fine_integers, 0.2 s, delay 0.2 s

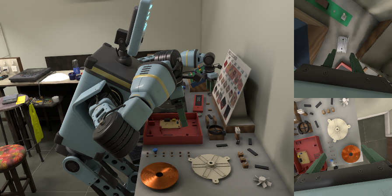R 377 -322 262, 22 0 -98, 0 -100 0, 110. L 611 446 54, 5 2 -100, 28 -96 0, 44. Base. Camera 326 -1107 673, -9 91 -39, 100 6 -7
37662,-32158,26152,31199,8,3482,11000,61089,44649,5387,-30974,-4498,-786,4378,0,0,0

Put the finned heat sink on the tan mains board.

37609,-32120,26168,31195,8,3487,11000,61766,45397,3281,-29701,-5435,-5659,4378,-10,0,0
